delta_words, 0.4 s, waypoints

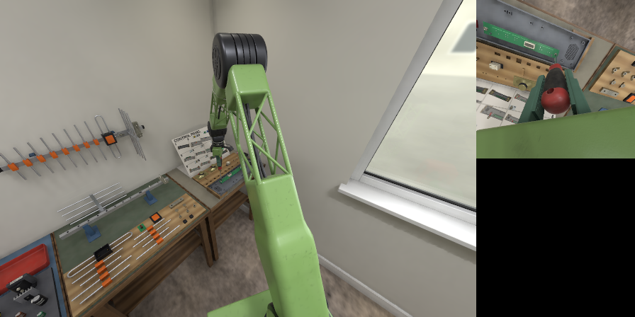R -115 591 806, 0 100 0, -10 0 -99, 32. Base. Camera 760, 0 56 83, 100 0 0

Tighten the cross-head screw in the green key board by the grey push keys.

R left 1 ccw 37 close 32
